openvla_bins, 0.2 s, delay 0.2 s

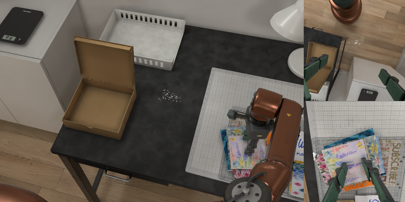R 341 151 1219, 5 55 84, 3 -84 55, 44. L -520 -112 993, 5 55 83, -96 -21 19, 138. Camera 1926, -5 -55 -83

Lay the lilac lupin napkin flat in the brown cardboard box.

128 126 130 127 128 128 70 128 128 128 128 128 128 255
